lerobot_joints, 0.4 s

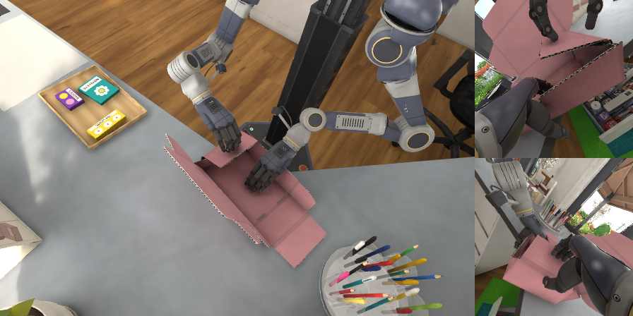R joints 33 21 -49 99 68 -80 -57, 412 7 850, 5 39 -92, 11 91 39, 50, tips 15 14 124, 21 79 125, 4 79 125, -13 79 122, -28 82 109. L joints -82 -38 33 118 153 55 -115, 381 132 750, 27 -2 -96, -96 8 -27, 96, tips 16 6 124, 21 -106 124, 4 -107 125, -12 -106 121, -28 -103 103. Torso joints 531. Base. Camera 808 282 1554, -45 -26 -86, -65 75 11
{"right_j1.pos": 33.3, "right_j2.pos": 21.0, "right_j3.pos": -48.5, "right_j4.pos": 98.7, "right_j5.pos": 68.5, "right_j6.pos": -80.0, "right_j7.pos": -57.1, "right_grip.pos": 52, "right_thumb_x.pos": 15.0, "right_thumb_y.pos": 14.4, "right_thumb_z.pos": 124.1, "right_index_x.pos": 20.8, "right_index_y.pos": 79.2, "right_index_z.pos": 124.8, "right_middle_x.pos": 4.1, "right_middle_y.pos": 79.3, "right_middle_z.pos": 125.4, "right_ring_x.pos": -12.6, "right_ring_y.pos": 79.5, "right_ring_z.pos": 121.5, "right_little_x.pos": -27.9, "right_little_y.pos": 81.6, "right_little_z.pos": 109.1, "left_j1.pos": -81.9, "left_j2.pos": -37.6, "left_j3.pos": 33.4, "left_j4.pos": 117.9, "left_j5.pos": 153.3, "left_j6.pos": 54.9, "left_j7.pos": -114.8, "left_grip.pos": 100, "left_thumb_x.pos": 16.4, "left_thumb_y.pos": 5.7, "left_thumb_z.pos": 124.0, "left_index_x.pos": 21.0, "left_index_y.pos": -106.3, "left_index_z.pos": 123.9, "left_middle_x.pos": 4.2, "left_middle_y.pos": -106.6, "left_middle_z.pos": 125.4, "left_ring_x.pos": -12.1, "left_ring_y.pos": -106.4, "left_ring_z.pos": 121.3, "left_little_x.pos": -28.1, "left_little_y.pos": -103.2, "left_little_z.pos": 102.9, "t1.pos": 530.8, "forward.pos": 0.0, "left.pos": 0.0, "turn_left.pos": 0.0}

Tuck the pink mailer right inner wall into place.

{"right_j1.pos": 31.2, "right_j2.pos": 25.1, "right_j3.pos": -51.9, "right_j4.pos": 97.9, "right_j5.pos": 63.9, "right_j6.pos": -80.4, "right_j7.pos": -51.6, "right_grip.pos": 53, "right_thumb_x.pos": 15.1, "right_thumb_y.pos": 14.3, "right_thumb_z.pos": 124.1, "right_index_x.pos": 20.7, "right_index_y.pos": 79.1, "right_index_z.pos": 124.8, "right_middle_x.pos": 3.5, "right_middle_y.pos": 79.7, "right_middle_z.pos": 125.2, "right_ring_x.pos": -12.6, "right_ring_y.pos": 79.7, "right_ring_z.pos": 121.6, "right_little_x.pos": -28.0, "right_little_y.pos": 81.7, "right_little_z.pos": 109.0, "left_j1.pos": -83.0, "left_j2.pos": -37.2, "left_j3.pos": 35.1, "left_j4.pos": 117.0, "left_j5.pos": 157.3, "left_j6.pos": 55.6, "left_j7.pos": -116.9, "left_grip.pos": 90, "left_thumb_x.pos": 15.3, "left_thumb_y.pos": 10.2, "left_thumb_z.pos": 123.0, "left_index_x.pos": 21.0, "left_index_y.pos": -106.0, "left_index_z.pos": 124.0, "left_middle_x.pos": 5.1, "left_middle_y.pos": -89.4, "left_middle_z.pos": 128.1, "left_ring_x.pos": -12.3, "left_ring_y.pos": -106.1, "left_ring_z.pos": 121.5, "left_little_x.pos": -28.1, "left_little_y.pos": -104.2, "left_little_z.pos": 102.5, "t1.pos": 529.6, "forward.pos": -0.1, "left.pos": 0.1, "turn_left.pos": 0.0}
